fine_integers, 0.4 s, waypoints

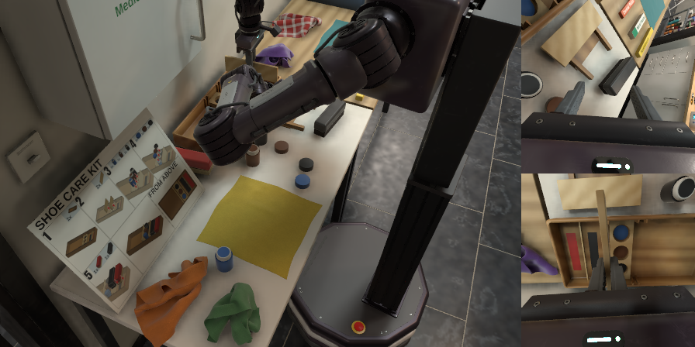R 535 -134 927, 0 0 -100, -15 99 0, 7. L 349 -43 909, -16 -73 -67, -61 -46 65, 70. Base. Camera -113 927 1781, 34 -58 -74, -87 -50 0
53516,-13383,92735,2371,-31321,-23,715,34881,-4331,90861,21533,-8245,1603,7019,0,0,0

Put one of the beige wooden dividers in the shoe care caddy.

55972,-13703,91565,1758,-31426,31,444,34282,-4288,90335,22433,-10904,1222,7447,-26,20,1
